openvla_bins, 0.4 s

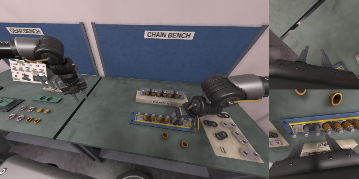R 267 153 523, 0 45 89, -100 0 0, 75. L -318 53 537, 0 75 66, 86 -34 39, 39. Base. Camera 564, 0 -75 -66

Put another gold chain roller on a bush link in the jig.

121 128 121 122 92 94 152 128 128 128 128 128 128 91 128 128 128
